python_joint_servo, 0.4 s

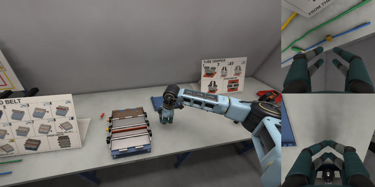R joints 73 52 -86 104 -102 84 52, 464 -214 63, 0 0 -100, -100 0 0, 0, tips 19 -5 130, 19 6 131, -19 6 130, -19 -5 131. L joints 100 76 -128 55 -89 82 -141, 341 683 66, -32 18 -93, -50 -87 0, 23, tips 18 20 131, 19 -19 131, -19 -20 131, -19 20 131. Torso joints 735. Base. Camera 137 -12 594, 74 -12 -66, -16 -99 0
right.servo_j([1.283, 0.910, -1.493, 1.811, -1.781, 1.467, 0.904])
right.gripper.move(0.000)
right.move_thumb(0.019, -0.005, 0.130)
right.move_index(0.019, 0.006, 0.131)
right.move_middle(-0.019, 0.006, 0.130)
right.move_ring(-0.019, -0.005, 0.131)
left.servo_j([1.752, 1.323, -2.230, 0.963, -1.553, 1.436, -2.454])
left.gripper.move(0.023)
left.move_thumb(0.018, 0.020, 0.131)
left.move_index(0.019, -0.019, 0.131)
left.move_middle(-0.019, -0.020, 0.131)
left.move_ring(-0.019, 0.020, 0.131)
torso.move(0.735)
base.move(0.000, 0.000, 0.000)

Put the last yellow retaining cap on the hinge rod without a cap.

right.move_thumb(0.019, 0.002, 0.127)
right.move_index(0.019, -0.006, 0.125)
right.move_middle(-0.019, -0.006, 0.124)
right.move_ring(-0.019, 0.007, 0.125)
left.servo_j([1.681, 1.293, -2.232, 0.940, -1.510, 1.385, -2.438])
left.move_index(0.019, -0.020, 0.131)
